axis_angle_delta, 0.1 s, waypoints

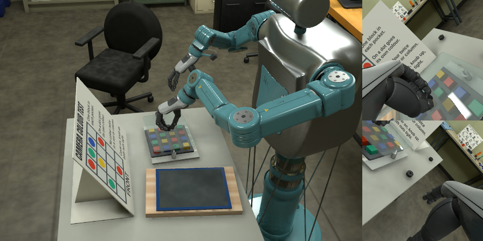R 353 -323 78, -11 0 -99, 99 0 -11, 96, tips 15 -12 123, 21 106 124, 4 106 125. L 502 -64 80, 0 -1 -100, -98 18 -1, 8, tips 16 -35 124, 24 -58 125, 6 -57 125. Base. Camera 837 1112 1024, -25 -76 -60, -95 30 2

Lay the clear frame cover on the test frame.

right position: 0.0 0.0 0.0; thumb: 0.0 0.0 0.0
left position: -0.1 0.0 -1.1; rotation: -0.37 -0.18 -0.91 2.1; gripper: 0.0; thumb: 0.1 -1.0 -0.3; index: -0.1 0.6 -0.2; middle: 0.0 0.6 -0.3
base: 0.0 -0.1 0.0
